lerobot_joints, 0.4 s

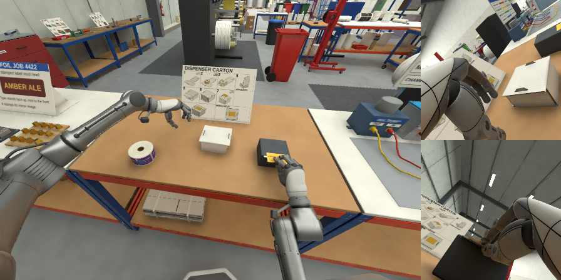R joints -23 0 -2 123 -17 8 18, 497 -313 939, 95 -4 -31, 31 -1 95, 0, tips 17 43 134, 26 56 136, 7 56 135, -11 44 68. L joints 57 42 -44 89 96 -46 -31, 735 60 988, 14 -40 -91, -31 85 -42, 51, tips 11 -5 133, 25 -72 135, 6 -72 136, -10 -56 129. Torso joints 724. Base. Camera 136 -7 1427, 72 -7 -69, -9 -100 0
{"right_j1.pos": -23.2, "right_j2.pos": -0.5, "right_j3.pos": -2.0, "right_j4.pos": 123.5, "right_j5.pos": -16.7, "right_j6.pos": 8.2, "right_j7.pos": 17.6, "right_grip.pos": 0, "right_thumb_x.pos": 17.3, "right_thumb_y.pos": 43.0, "right_thumb_z.pos": 134.1, "right_index_x.pos": 25.7, "right_index_y.pos": 56.4, "right_index_z.pos": 136.4, "right_middle_x.pos": 6.7, "right_middle_y.pos": 55.5, "right_middle_z.pos": 135.3, "right_ring_x.pos": -10.8, "right_ring_y.pos": 43.6, "right_ring_z.pos": 68.4, "left_j1.pos": 56.7, "left_j2.pos": 42.5, "left_j3.pos": -44.2, "left_j4.pos": 89.1, "left_j5.pos": 96.4, "left_j6.pos": -46.2, "left_j7.pos": -31.0, "left_grip.pos": 49, "left_thumb_x.pos": 11.1, "left_thumb_y.pos": -4.5, "left_thumb_z.pos": 133.4, "left_index_x.pos": 24.9, "left_index_y.pos": -71.7, "left_index_z.pos": 135.2, "left_middle_x.pos": 6.3, "left_middle_y.pos": -72.2, "left_middle_z.pos": 135.6, "left_ring_x.pos": -10.2, "left_ring_y.pos": -56.2, "left_ring_z.pos": 128.7, "t1.pos": 724.2, "forward.pos": 0.0, "left.pos": 0.0, "turn_left.pos": 0.0}

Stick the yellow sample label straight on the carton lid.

{"right_j1.pos": -23.0, "right_j2.pos": -0.1, "right_j3.pos": -2.2, "right_j4.pos": 124.1, "right_j5.pos": -16.9, "right_j6.pos": 6.6, "right_j7.pos": 18.0, "right_grip.pos": 0, "right_thumb_x.pos": 18.1, "right_thumb_y.pos": 56.6, "right_thumb_z.pos": 129.4, "right_index_x.pos": 23.4, "right_index_y.pos": 47.5, "right_index_z.pos": 133.1, "right_middle_x.pos": 6.0, "right_middle_y.pos": 48.9, "right_middle_z.pos": 131.9, "right_ring_x.pos": -10.8, "right_ring_y.pos": 44.2, "right_ring_z.pos": 63.6, "left_j1.pos": 56.7, "left_j2.pos": 42.5, "left_j3.pos": -44.2, "left_j4.pos": 89.1, "left_j5.pos": 96.4, "left_j6.pos": -46.2, "left_j7.pos": -31.1, "left_grip.pos": 49, "left_thumb_x.pos": 12.9, "left_thumb_y.pos": -4.5, "left_thumb_z.pos": 133.6, "left_index_x.pos": 24.3, "left_index_y.pos": -71.8, "left_index_z.pos": 135.1, "left_middle_x.pos": 6.3, "left_middle_y.pos": -72.1, "left_middle_z.pos": 135.6, "left_ring_x.pos": -10.2, "left_ring_y.pos": -56.5, "left_ring_z.pos": 129.1, "t1.pos": 724.1, "forward.pos": 0.0, "left.pos": 0.0, "turn_left.pos": 0.0}
